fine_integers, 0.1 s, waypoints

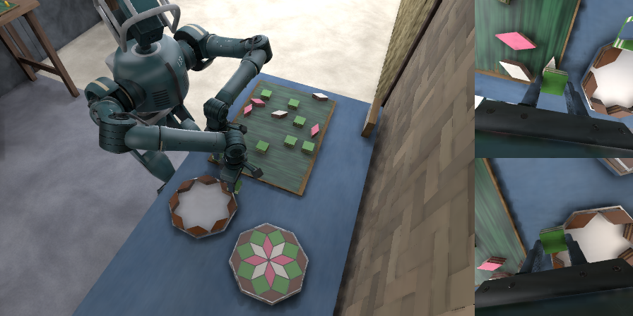R 518 -134 77, 0 0 -100, 25 -97 0, 41. L 393 -61 78, 0 0 -100, 25 -97 0, 41. Base. Camera 833 -536 902, -36 48 -80, 80 60 0
51786,-13422,7663,31152,3944,-32,4081,39314,-6070,7806,31150,4031,3,4081,0,0,0

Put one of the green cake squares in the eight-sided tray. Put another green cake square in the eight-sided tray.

51764,-13425,7687,31090,4128,6,3501,39303,-6091,7833,31161,4234,-66,3502,757,-4646,-413
